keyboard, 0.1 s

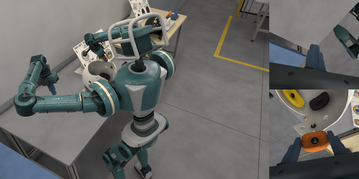R -192 825 1219, 31 89 33, -70 -2 72, 61. L -436 831 852, 21 97 -15, 98 -22 -2, 0. Base. Camera 1151, 3 68 74, 100 -4 0

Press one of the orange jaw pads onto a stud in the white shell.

R> a2 f3 s3 l1 x10
